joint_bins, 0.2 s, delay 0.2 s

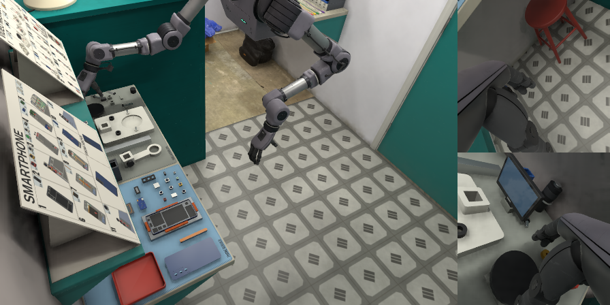R joints 39 1 55 22 -62 -36, 675 -230 918, 0 0 -100, 86 50 0, 96, tips 15 -12 123, 26 105 124, 5 106 125, -11 40 66, -27 37 60. L joints -57 7 126 0 -51 0, 82 305 826, -33 10 -94, -94 8 34, 96, tips 15 12 123, 26 -105 124, 5 -106 125, -16 -106 122, -40 -102 103. Torso joints 570. Base. Camera 728 1058 1857, -36 -58 -73, -88 48 5

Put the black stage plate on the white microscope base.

131 128 114 132 139 122 255 128 131 129 128 126 129 128 125 128 128 128 128 128 128 128 128 128 128 128 128 128 255 128 128 128 128 128 128 128 128 128 128 128 128 128 128 128 128 128 128 128
